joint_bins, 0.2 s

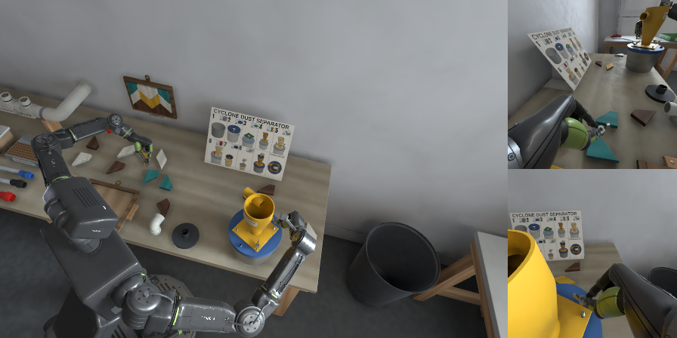R joints 64 45 -40 69 91 -72 12, 607 -257 209, -15 57 -81, 98 20 -3, 0, tips 16 39 125, 17 52 126, 6 45 62, -10 43 56, -22 42 51. L joints 59 86 -72 82 141 -66 -38, 399 419 127, -26 -51 -82, -88 47 -1, 0, tips 16 -40 124, 16 -53 125, 7 -45 62, -10 -43 56, -22 -42 51. Torso joints 402. Base. Camera 71 -547 1314, 46 40 -80, 73 -68 7

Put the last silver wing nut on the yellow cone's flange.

114 138 137 143 135 138 124 0 128 128 128 128 128 128 128 128 128 128 128 128 128 128 128 128 128 128 129 128 128 128 2 128 128 128 128 128 128 128 128 128 128 128 128 128 128 128 128 128 128 128
